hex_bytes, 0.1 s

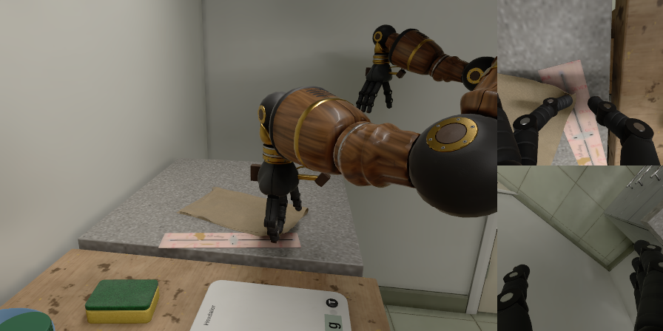R 459 186 1265, 0 100 0, -82 0 -57, 126, tips 0 -75 145, 23 74 147, 0 74 147, -23 74 147. L 56 339 628, 0 100 -1, -32 -1 -95, 19, tips 0 19 145, 23 -101 130, 0 -17 147, -23 -100 132. Camera 373, 0 31 95, 100 0 0

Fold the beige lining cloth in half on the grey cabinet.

8008008008008008000008008008008008008008008008008008008007BC7EB77D865802800DAD800800800800800800800800800800800800
